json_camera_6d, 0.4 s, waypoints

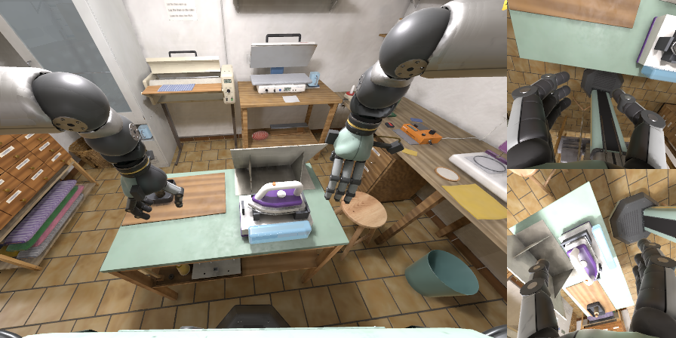R 227 15 466, 0 70 72, -24 69 -68, 126, tips 0 -76 145, 23 74 146, 0 73 146, -23 74 146. L -253 102 470, 0 70 71, 98 -14 13, 64, tips 0 42 145, 23 -40 146, 0 -40 147, -23 -40 147. Base. Camera 706, 0 -70 -71
{"right": {"position": [0.227, 0.015, 0.466], "rotation": [0.970, 0.173, -0.169, -0.242, 0.694, -0.678], "gripper": 0.126, "thumb": [0.000, -0.076, 0.145], "index": [0.023, 0.074, 0.146], "middle": [0.000, 0.073, 0.146], "ring": [-0.023, 0.074, 0.146]}, "left": {"position": [-0.253, 0.102, 0.470], "rotation": [-0.189, -0.701, 0.688, 0.982, -0.136, 0.132], "gripper": 0.064, "thumb": [0.000, 0.042, 0.145], "index": [0.023, -0.040, 0.146], "middle": [0.000, -0.040, 0.147], "ring": [-0.023, -0.040, 0.147]}, "base": [0.000, 0.000, 0.000]}

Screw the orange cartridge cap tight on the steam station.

{"done": true}
